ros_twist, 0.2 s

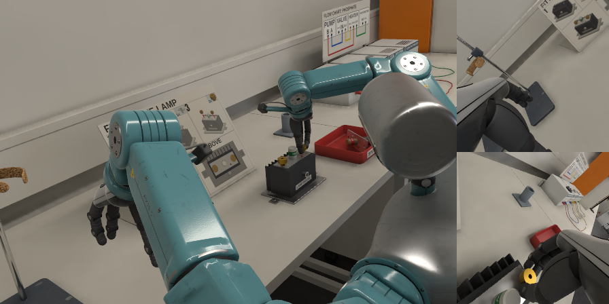R 574 -286 108, 0 0 -100, 32 -95 0, 20, tips 13 29 124, 23 64 125, 6 63 125. L 429 399 232, 0 0 -100, -100 0 0, 96, tips 15 12 123, 21 -106 124, 4 -106 125. Base. Camera -79 705 603, 63 -67 -39, -75 -65 -10

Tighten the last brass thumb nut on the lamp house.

right_twist: {linear: {x: -0.004, y: 0.000, z: 0.001}, angular: {x: 0.03, y: 0.00, z: 2.05}}
right_gripper: {position: 0.023}
right_thumb: {thumb_x: -0.002, thumb_y: -0.013, thumb_z: -0.002}
right_index: {index_x: 0.000, index_y: 0.009, index_z: 0.000}
right_middle: {middle_x: 0.000, middle_y: 0.008, middle_z: 0.000}
left_twist: {linear: {x: 0.000, y: 0.000, z: 0.000}, angular: {x: 0.00, y: 0.00, z: 0.00}}
left_gripper: {position: 0.096}
left_thumb: {thumb_x: 0.000, thumb_y: 0.000, thumb_z: 0.000}
left_index: {index_x: 0.000, index_y: 0.000, index_z: 0.000}
left_middle: {middle_x: 0.000, middle_y: 0.000, middle_z: 0.000}
cmd_vel: {linear: {x: 0.000, y: 0.000}, angular: {z: 0.00}}
